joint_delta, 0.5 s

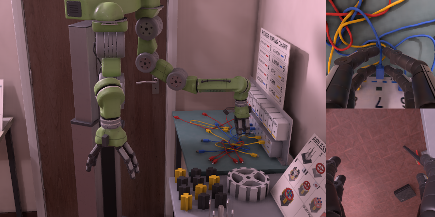R joints 63 5 78 36 106 164 39, 296 -618 265, 0 0 -100, 100 7 0, 126, tips 18 -74 147, 18 74 147, -18 74 147, -18 -74 147. L joints 9 -3 53 46 32 -108 -37, 550 278 53, 10 6 -99, -45 89 1, 3, tips 18 10 147, 18 -10 147, -18 -15 148, -18 14 148. Torso joints 815. Base. Camera 847 -1629 918, -33 87 -37, 93 36 1

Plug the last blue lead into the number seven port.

L501511490494495510495499t500500500i500500500m500505498r500495498 B500500500
